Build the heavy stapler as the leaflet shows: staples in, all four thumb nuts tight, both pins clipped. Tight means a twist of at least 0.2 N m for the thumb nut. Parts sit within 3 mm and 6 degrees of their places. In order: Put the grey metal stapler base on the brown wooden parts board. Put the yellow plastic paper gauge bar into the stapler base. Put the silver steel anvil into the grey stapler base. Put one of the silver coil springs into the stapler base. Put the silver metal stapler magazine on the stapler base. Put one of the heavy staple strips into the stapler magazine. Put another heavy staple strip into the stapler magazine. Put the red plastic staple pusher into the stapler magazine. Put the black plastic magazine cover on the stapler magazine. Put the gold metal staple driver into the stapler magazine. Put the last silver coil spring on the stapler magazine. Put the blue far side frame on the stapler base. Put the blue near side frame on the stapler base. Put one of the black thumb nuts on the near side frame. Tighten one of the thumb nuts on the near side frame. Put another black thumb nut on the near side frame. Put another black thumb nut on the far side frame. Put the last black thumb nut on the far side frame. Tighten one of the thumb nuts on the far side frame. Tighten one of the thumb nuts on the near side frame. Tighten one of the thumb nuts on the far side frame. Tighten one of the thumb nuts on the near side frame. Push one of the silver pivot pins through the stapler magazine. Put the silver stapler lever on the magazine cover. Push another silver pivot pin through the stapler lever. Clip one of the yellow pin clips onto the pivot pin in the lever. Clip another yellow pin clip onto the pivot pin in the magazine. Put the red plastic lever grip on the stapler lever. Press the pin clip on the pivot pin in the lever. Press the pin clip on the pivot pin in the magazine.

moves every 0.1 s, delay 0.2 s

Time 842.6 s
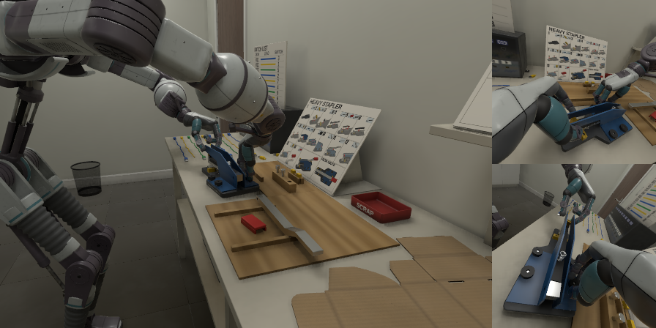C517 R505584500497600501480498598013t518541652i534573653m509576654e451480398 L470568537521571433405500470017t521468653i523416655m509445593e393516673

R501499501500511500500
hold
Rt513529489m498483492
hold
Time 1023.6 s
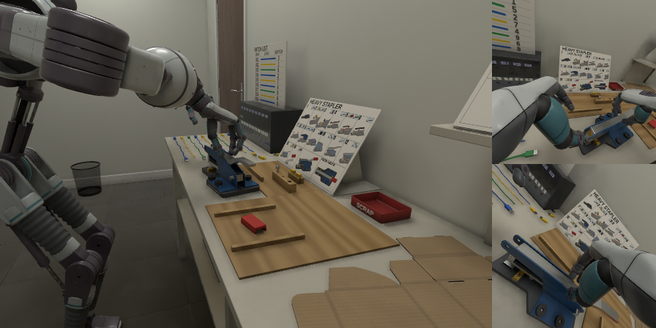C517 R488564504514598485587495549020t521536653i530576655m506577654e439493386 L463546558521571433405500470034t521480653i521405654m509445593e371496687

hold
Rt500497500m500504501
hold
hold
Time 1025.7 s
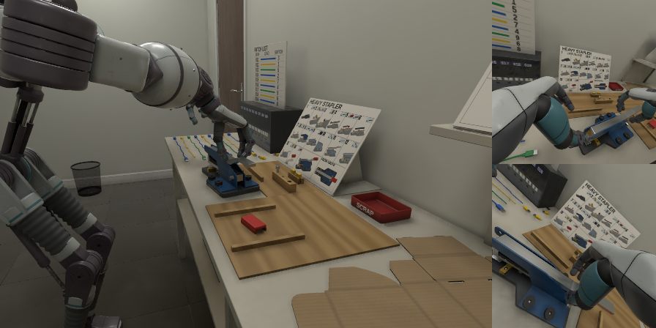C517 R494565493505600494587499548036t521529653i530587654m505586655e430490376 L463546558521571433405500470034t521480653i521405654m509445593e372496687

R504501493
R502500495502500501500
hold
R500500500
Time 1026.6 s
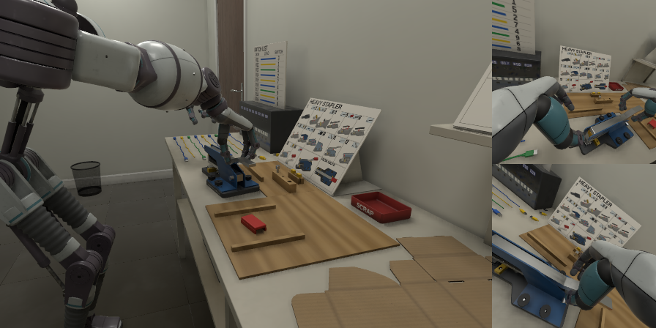C517 R496565489500600500588500548036t521529653i530587654m505586655e426489373 L463546558521571433405500470034t521480653i521405654m509445593e372496687

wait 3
Rt500504500i500498500m500496500
Rt500506500i500496500m500494500
Rt500506500
Rt500505500i500496500m500494500
Rt500504500i500496500m500494500
Rt500499500i500496500m500494500
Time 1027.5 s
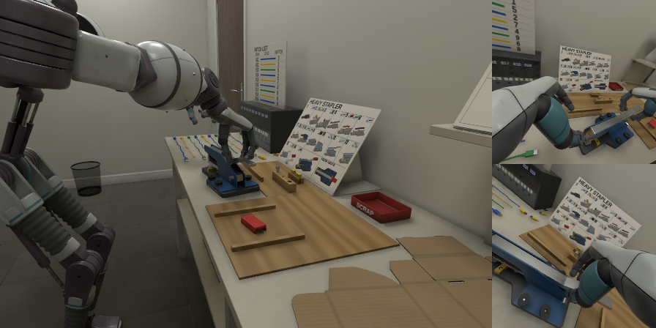C517 R496565489500600500588500548026t521535653i530583654m505580655e426489373 L463546558521571433405500470034t521480653i521405654m509445593e372496687

Ri500496500m500499499
Ri500496500
Ri500496500
Ri500495500
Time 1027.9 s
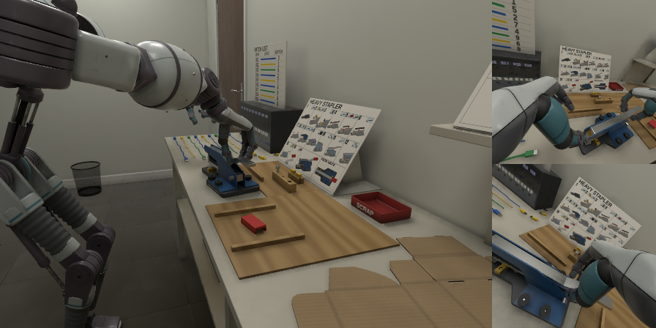C517 R496565489500600500588500548023t521534653i530578654m505576655e426489373 L463546558521571433405500470034t521480653i521405654m509445593e372496687

Ri500495500
Rt500505499i499498499
Rt501513497i499494497m501497499
Rt502521494i499490496m501494498
Rt502521494i500487496
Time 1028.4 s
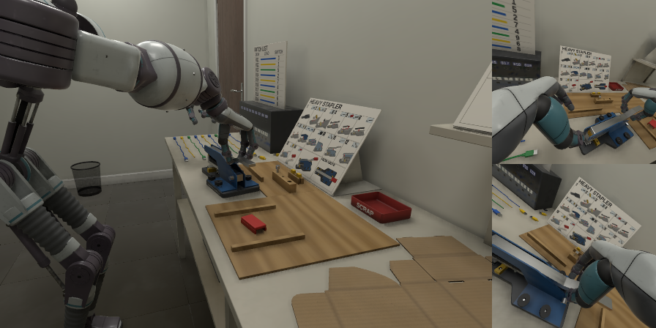C517 R496565489500600501588500548021t521534653i530575655m505577654e426489373 L463546558521571433405500470034t521480653i521405654m509445593e372496687

Ri500486496m500494498
hold
hold
Ri499487495
R500499500499500500500
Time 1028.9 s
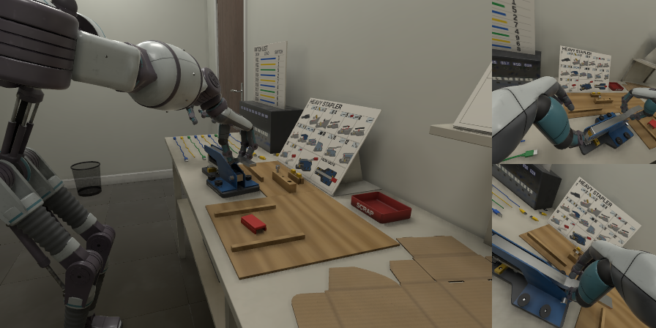C517 R496565489500600501588500548018t521537653i530575655m506576654e426489373 L463546558521571433405500470034t521480653i521405654m509445593e372496687

R500497500
R500496501498500499500e503495502
R499495501498500499500
R499494501498500499500
R498495501498500499500
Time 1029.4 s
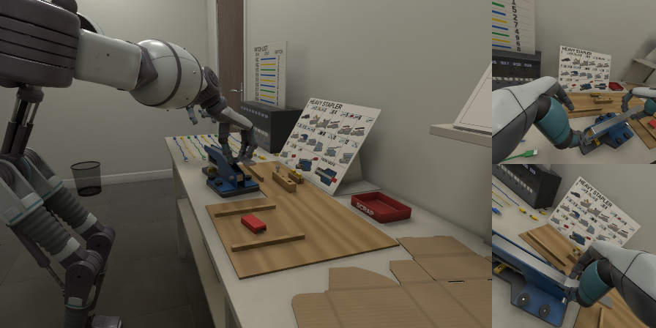C517 R496565489501600499588500547018t521537653i529575654m506576654e426489373 L463546558521571433405500470034t521480653i521405654m509445593e372496687

R499494501498500499500
R499496502
R499498502
R498500503
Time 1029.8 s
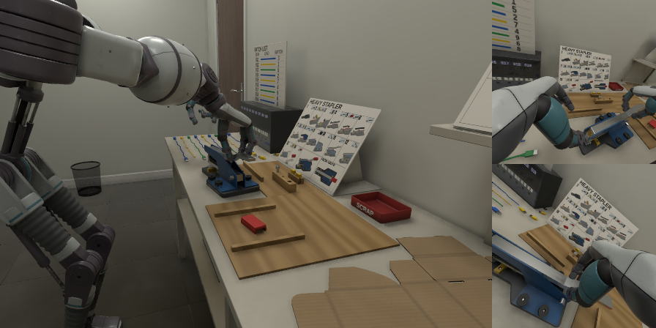C517 R496562490502600496588500547018t521537653i529575654m506575654e427488374 L463546558521571433405500470034t521480653i521405654m509445593e371496687

R498500503
R498499503
R498499503
R498499503
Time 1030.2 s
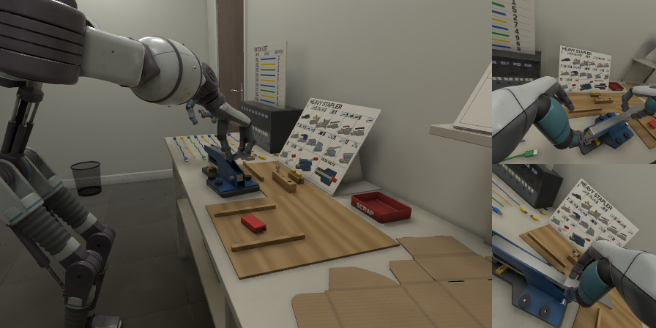C517 R495563491502600496588500547018t521537653i529575654m506575654e428488375 L463546558521571433405500470034t521480653i521405654m509445593e371496687

R497500503
R497499504
R498499504
R498499503
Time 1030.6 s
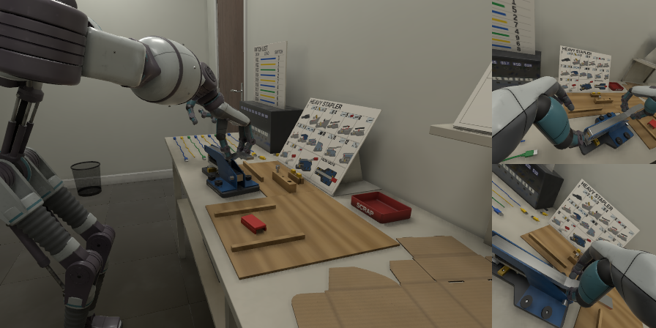C517 R494562492502600496588500547018t521537653i529575654m506576654e428488375 L463546558521571433405500470034t521480653i521405654m509445593e371496687

R498499502
R498499503
R498499503
R498499502
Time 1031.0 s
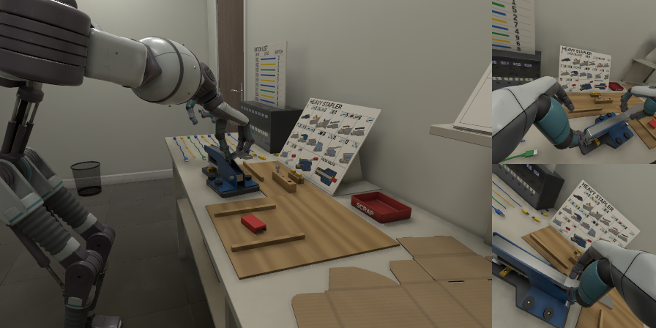C517 R494562493502600496588500547018t521537653i529575654m506576654e429488376 L463546558521571433405500470034t521480653i521405654m509445593e371496687

hold
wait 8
R499500501
R499501501
R499502500
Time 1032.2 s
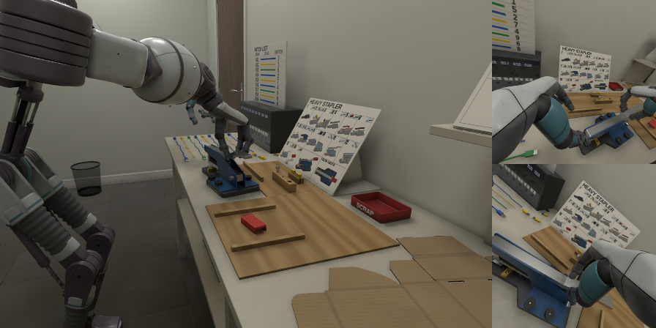C517 R493562494502600496588500547018t521537653i529575654m506576654e429489376 L463546558521571433405500470034t521480653i521405654m509445593e371496687

R499502500501500501500
R499502499
R500502499502500501500
R500502499
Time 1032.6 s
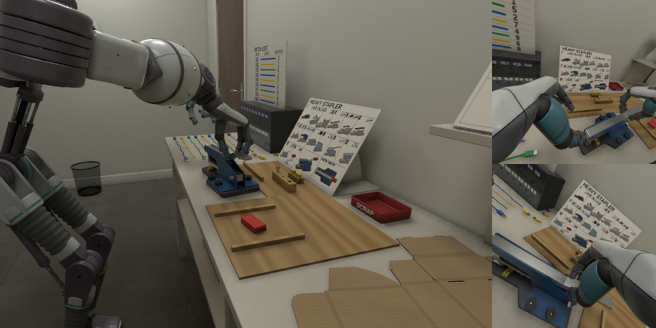C517 R493563494502600497588500547018t521537653i529575654m506576654e430489376 L463546558521571433405500470034t521480653i521405654m509445593e371496687

R500502499502500501500
R500502500
R500503499501500501500
R500502500501500501500
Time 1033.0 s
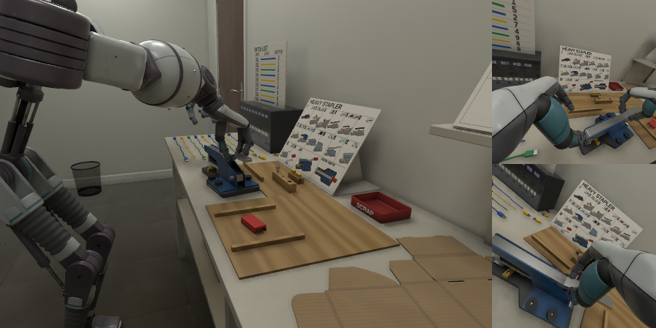C517 R493564494501600499588500547018t521537653i529575654m506576654e429489375 L463546558521571433405500470034t521480653i521405654m509445593e371496687

R500501500
hold
R499500501
hold
hold
